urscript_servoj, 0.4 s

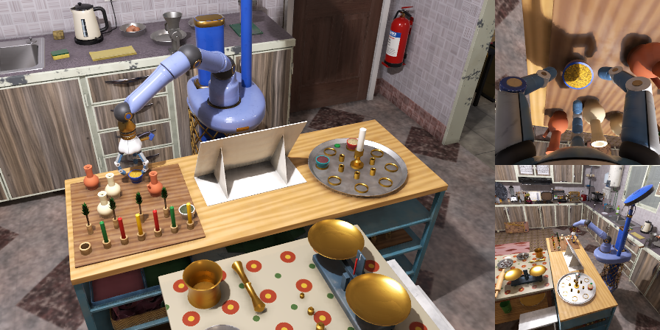R joints 37 55 -31 73 29 60 -58, 391 -469 72, 0 0 -100, 97 -25 0, 71, tips 0 -44 146, 38 22 146, -38 22 146. Torso joints 591. Base. Camera 1943 -516 1176, -76 26 -59, 32 95 0
servoj([0.6534, 0.9613, -0.5389, 1.2694, 0.5098, 1.0453, -1.0071])
rq_move(127)
set_thumb([0.000, -0.044, 0.146])
set_index([0.038, 0.022, 0.146])
set_middle([-0.038, 0.022, 0.146])
set_torso([0.591])
set_base([0.000, 0.000, 0.0000])

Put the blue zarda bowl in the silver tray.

servoj([0.6550, 1.0145, -0.5397, 1.2717, 0.5544, 0.9973, -1.0244])
set_middle([-0.037, 0.022, 0.146])
